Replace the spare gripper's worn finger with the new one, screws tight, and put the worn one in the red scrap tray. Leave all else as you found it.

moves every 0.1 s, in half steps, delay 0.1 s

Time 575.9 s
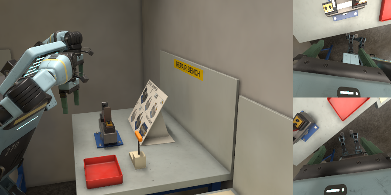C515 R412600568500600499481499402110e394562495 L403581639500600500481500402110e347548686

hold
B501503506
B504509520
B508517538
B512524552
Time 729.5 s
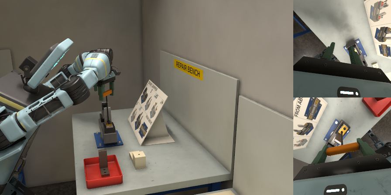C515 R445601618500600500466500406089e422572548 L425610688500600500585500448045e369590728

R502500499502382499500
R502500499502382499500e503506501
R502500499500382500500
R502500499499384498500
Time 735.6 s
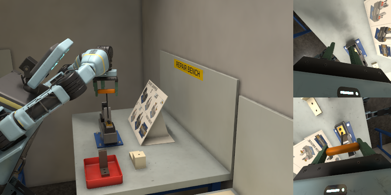C515 R445598616500600501401500487089e420567546 L425610688500600500585500448045e369590727

R499500494500386500500
R501500493500386500500
R502500495500384500500
R501500497502384499500
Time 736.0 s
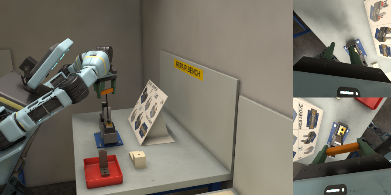C515 R445598615500600500437500423089e422571546 L425610688500600500585500448045e369590727

R501500497501386497500e504506498
R501500497499386498500
R501498497500386500500
R502500499500384500500
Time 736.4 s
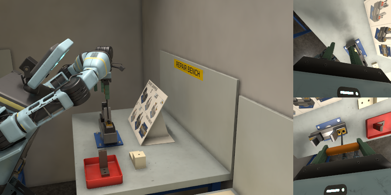C515 R446598614500600500528500404089e423573546 L425610688500600500585500448045e369591727

R502500499502392499500
R500500500500432500500
hold
hold
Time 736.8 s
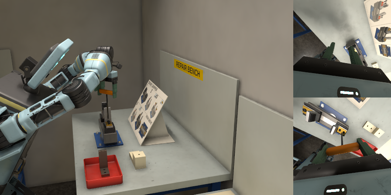C515 R446598614499600500584501447089e424575547 L425610688500600500585500448045e369591727

hold
hold
R502504495502498499500e503498488
R504510489e504494480
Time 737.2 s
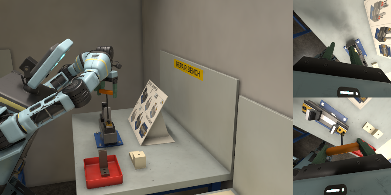C515 R446598614500600500585500448089e424575547 L425610688500600500585500448045e369591727

R506510489e502494481
R504508494e499494489
R503506497
R502506499
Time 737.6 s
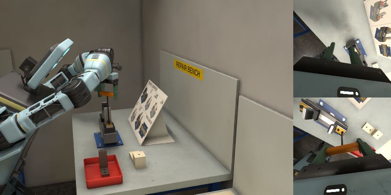C515 R447600612500600500586500448089e425574543 L425610688500600500585500448045e369591727

R500508500
R500510500
R500506500500500500500
hold
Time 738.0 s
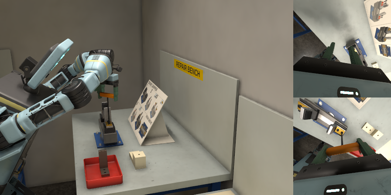C515 R447602612500600500586500448089e425575543 L425610688500600500585500448045e369591727

R498502501
hold
hold
R498500501501550502500e491476495
R498500501501598502500
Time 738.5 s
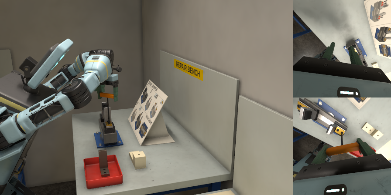C515 R447602612500600500586500448089e425575542 L425610688500600500585500448045e369591727

R496500502501616502500
R497500503501616502500e489478501
R497500503501620502500
R497500503501618502500
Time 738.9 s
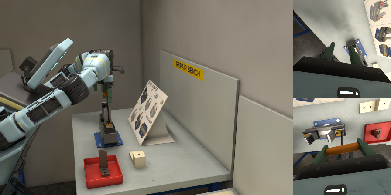C515 R447602612500600500522500403089e423569541 L425610688500600500585500448045e369591727

R498500505501620502500
R500500504501620502500
R500500504501612502500
R499500503503606501500
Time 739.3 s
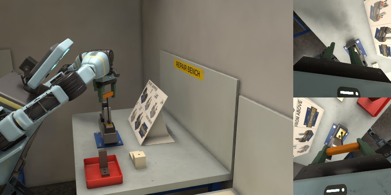C515 R447602612500600499438500422089e420566542 L425610688500600500585500448045e369591727

R499500503503608501500
R502500504501614502500
R502500504501616502500
R501500502501618502500
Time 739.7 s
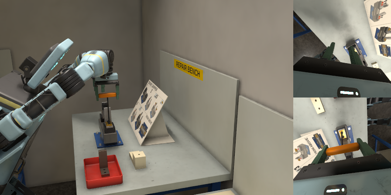C515 R447602612500600499400500492089e418563542 L425610688500600500585500448045e369591727

R501500502501618502500e481476502
R501500502501620502500
R501500502501620502500
R501500502501620502500
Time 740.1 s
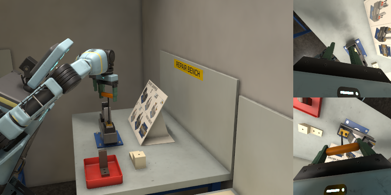C515 R447602612500600500431500573089e415558543 L425610688500600500585500448045e369590727

R498500501501618502500
R498500501501618502500e476478506
R498500501501612502500
R498500501501604502500e494494501
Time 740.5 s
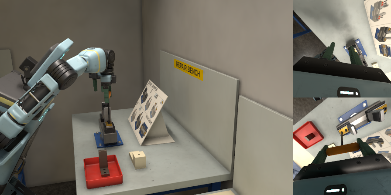C515 R448602612500600500514500599089e410554545 L425610688500600500585500448045e369591727

R498500501501600502500e503500497
R500500500501598502500e506504493
R500500500503596501500
R500500500503562501500
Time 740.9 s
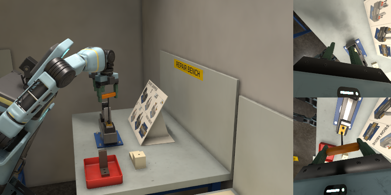C515 R448603612500600499579500562089e409553545 L425610688500600500585500448045e369590727

R498500501503524501500
hold
hold
R501492502501492502500
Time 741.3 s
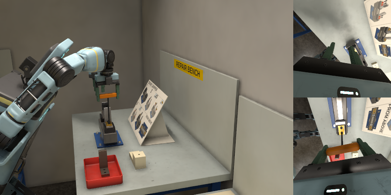C515 R447603611500600500593500537089e409552545 L425610688500600500585500448045e369590727

R501486502501476502500e515514495
R500488500503440501500e535532486
R504496498502404499500e537538485
R504500498501388497500
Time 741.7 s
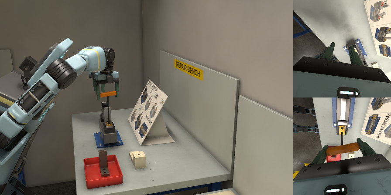C515 R447601612499600500582500557089e412555544 L425610688500600500585500448045e369590728

R501500502501384497500
R499500503499384498500
R499500503499384498500
R499500503500384500500
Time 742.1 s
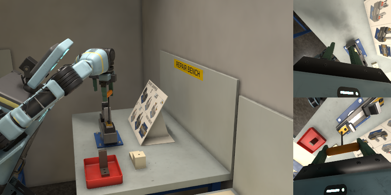C515 R448600612500600500510500599089e417561543 L425610688500600500585500448045e369591727

R498500501500384500500
R498500501501388497500e504504498
R498500501501396497500
R496500500500394500500
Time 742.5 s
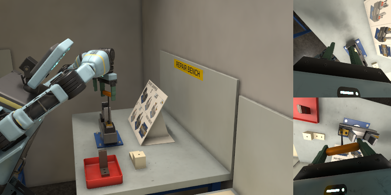C515 R447601613500600500431500572089e419564543 L425610688500600500585500448045e369591727

R497502499500386500500
R499500498502384499500
R497500499500384500500
R497500499500384500500
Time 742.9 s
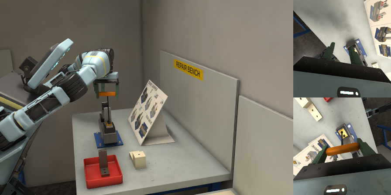C515 R447601612500600500400500508089e422568542 L425610688500600500585500448045e369591727

R498500501500384500500e504512500
R499500498502384499500
R499500498502382499500
R501500497499382498500
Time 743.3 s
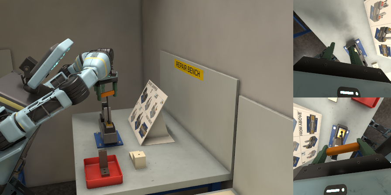C515 R446601612500600500438500422089e423571543 L425610688500600500585500448045e369591727

R501500497499382498500
R501500497500382500500
R501500497500384500500
R502500499502384499500
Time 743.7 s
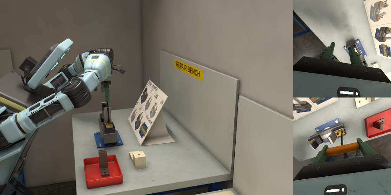C515 R446601612500600500522500402089e425575543 L425610688500600500585500448045e369591727

R502498499501384497500e503504501
R502502499499418498500
R500504500500464500500e498494496
R500508500
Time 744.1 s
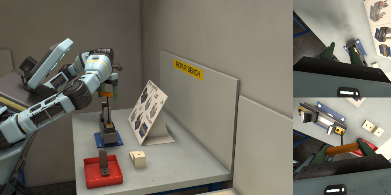C515 R447601611500600500584500445089e426576543 L425610688500600500585500448045e369590727

R500508500e497490493
R500508500
hold
hold
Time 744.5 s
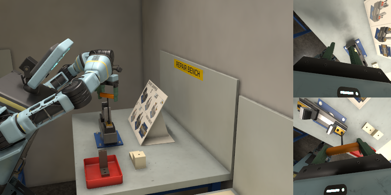C515 R447602611500600500586500448089e425575542 L425610688500600500585500448045e369591727

R498500501498550501500e489478496
R496500502498598501500
R496500502498616501500
R496500502499618503500e488480499
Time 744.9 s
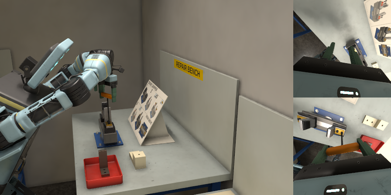C515 R447602612500600500562500421089e424571542 L425610688500600500585500448045e369590727

R499500503501618502500
R497500503501620502500
R497500503501620502500
R499500503501616502500
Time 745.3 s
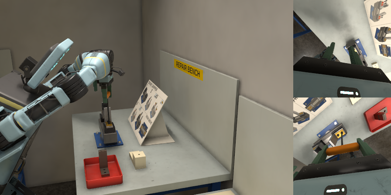C515 R447603612500600499477500403089e422567541 L425610688500600500585500448045e369590727

R499500503501612502500
R500500504501608502500
R500500504501610502500
R502500504501612502500
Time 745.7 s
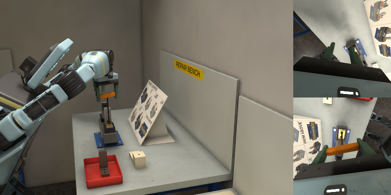C515 R447603612500600499412500453089e420564542 L425610688500600500585500448045e369590727

R501500502501618502500
R501500502501618502500e483476501
R501500502500618500500
R501500502500620500500
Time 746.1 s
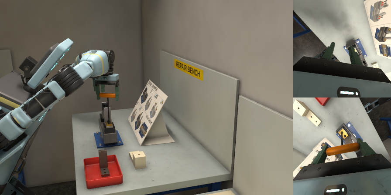C515 R447603612500600500407500536089e417561543 L425610688500600500585500448045e369590727

R501500502501618502500
R501500502501618502500
R500500500501618502500e476478506
R500500500500618500500
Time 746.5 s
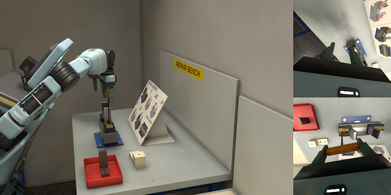C515 R448603612500600499470501595089e413556544 L425610688500600500585500448045e369590728

R498500501500612500500
R500500500501606502500e493492499
R500500500501600502500e502500495
R500500500501598502500e506504493
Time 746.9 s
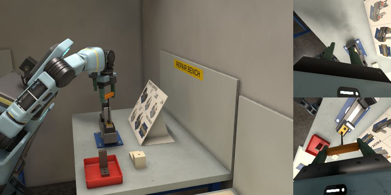C515 R448603612500600499552501586089e409553545 L425610688500600500585500448045e369590727

R498500501501594502500
R498500501503562501500
R498500501
hold
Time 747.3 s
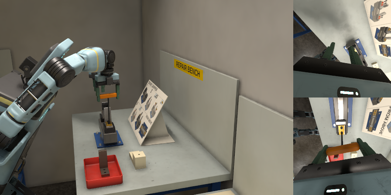C515 R448603612500600499592500539089e409552545 L425610688500600500585500448045e369590727

R501500502501500502500
hold
hold
R498492501502492499500e507504490
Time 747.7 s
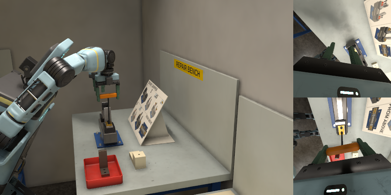C515 R448603612500600499593500537089e409552546 L425610688500600500585500448045e369590727

R499486498503478501500e514512487
R502488499503440501500e532530483
R503496501502404499500e537538485
R503500501502386499500
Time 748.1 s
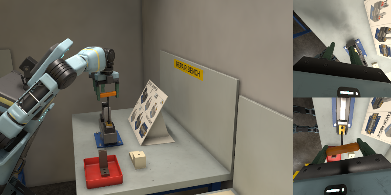C515 R447601612500600500587500549089e412555543 L425610688500600500585500448045e369591727

R501500502500384500500
R499498503499386498500
R499500503501384497500
R498502501502382499500
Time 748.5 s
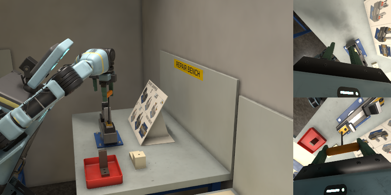C515 R448601612500600500511500599089e417561543 L425610688500600500585500448045e369590727

R498500501502384499500e511514499
R498500501499392498500e503506501
R498500501499394498500
R496500502500392500500
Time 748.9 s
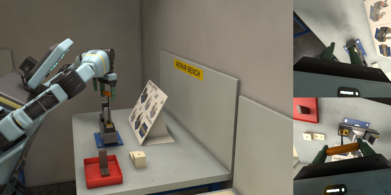C515 R447601612500600500432500573089e419564543 L425610688500600500585500448045e369590727

R497500499502388499500e508510499
R497500499502384499500
R497500499502382499500
R499500498499382498500
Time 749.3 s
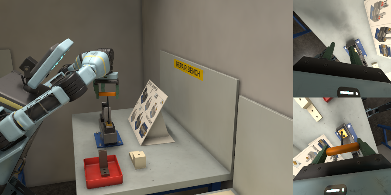C515 R447601612500600500400500499089e421567542 L425610688500600500585500448045e369591727

R499500498499382498500
R499500498500382500500
R499500498500384500500
R499500498500382500500
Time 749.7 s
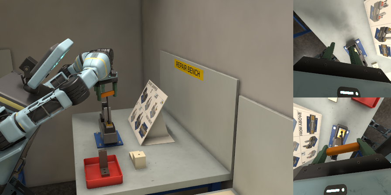C515 R446601612500600500438500422089e423571543 L425610688500600500585500448045e369591727

R501500497500382500500
R501500497502384499500e505510498
R502500499502384499500
R502500499499382498500
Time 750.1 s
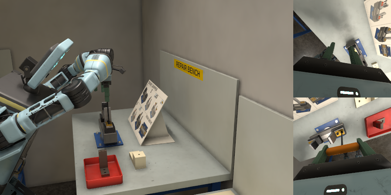C515 R446601612500600500521500402089e425574543 L425610688500600500585500448045e369590727

R502500499499384498500
R502502499500416500500e500504496
R500504500500466500500
R500506500e497492493
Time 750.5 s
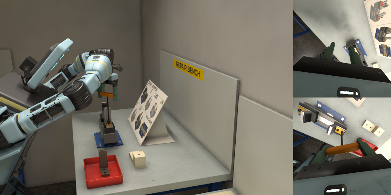C515 R447601612500600500584500445089e426576543 L425610688500600500585500448045e369590727

R500510500500500500500e498494490
Re499498494
R500502500
hold
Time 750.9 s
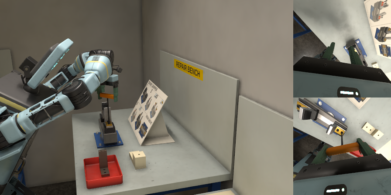C515 R447603612500600500585500448089e425575542 L425610688500600500585500448045e369591727

R500500500500498500500
hold
R500500500500502500500
R498500501500536500500e490478493
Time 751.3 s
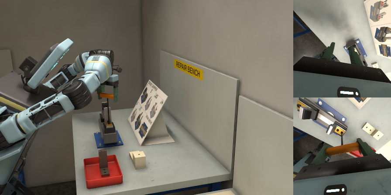C515 R447603612500600500586500448089e425575542 L425610688500600500585500448045e369590727

R498500501500582500500
R496500502501610502500e489474494
R496500502501618502500
R497500503501618502500
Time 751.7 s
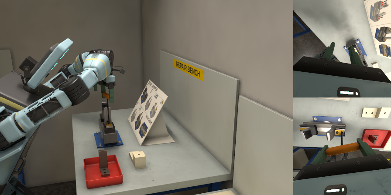C515 R447603612500600500539500408089e423571541 L425610688500600500585500448045e369590727

R499500503499620503500
R499502503501618502500e489480501
R499502503501618502500
R499502503501614502500
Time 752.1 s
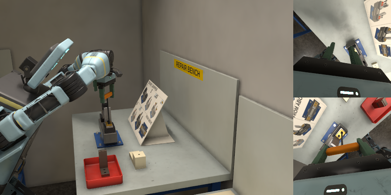C515 R447603612500600500453500412089e421567541 L425610688500600500585500448045e369590727

R500502504501608502500
R500502504500606500500
R500502504501612502500
R502502504501616502500
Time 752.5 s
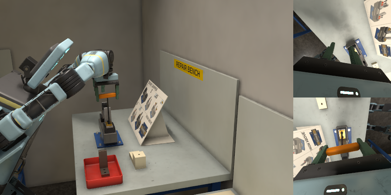C515 R447603612500600500406500465089e419563542 L425610688500600500585500448045e369590727

R502502504501618502500
R501502502501618502500
R501502502501618502500
R501502502501618502500e480478505
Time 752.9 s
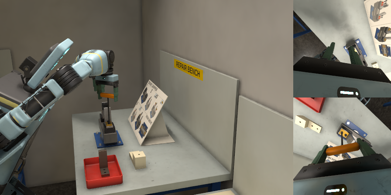C515 R447603612500600500420500560089e416560543 L425610688500600500585500448045e369590727

R501502502501620502500
R501502502501618502500
R500502500501616502500
R500504500501614502500
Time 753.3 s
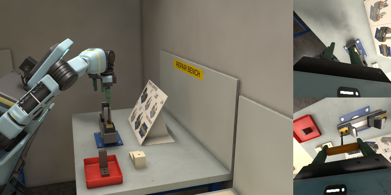C515 R448603612500600500497500600089e412555544 L425610688500600500585500448045e369591727

R498504501501606502500
R498504501501602502500e496496500
R498504501501598502500e505502496
R500504500501598502500e503502497
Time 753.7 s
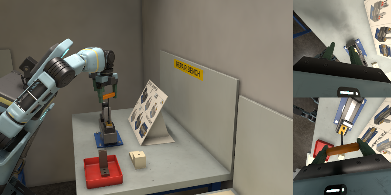C515 R448603612501600500562500578089e409553545 L425610688500600500585500448045e369591727

R500504500501572502500
R501504502501534502500
hold
hold
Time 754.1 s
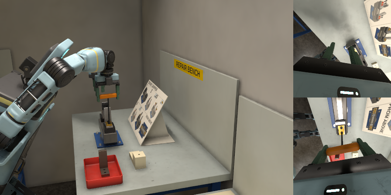C515 R448603612500600499593500537089e409552545 L425610688500600500585500448045e369591727

R498502501
R498494501503490501500
R500486500503476501500e515510489
R500486500503440501500e535530484
R502494499502404499500e539538484
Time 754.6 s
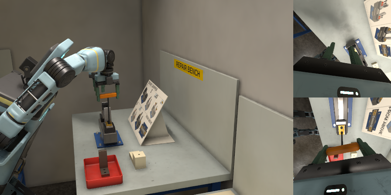C515 R447602612500600500590500544089e410553544 L425610688500600500585500448045e369590727

R503500501499386498500
R501498502499382498500
R499500503500382500500
R500500500500386500500
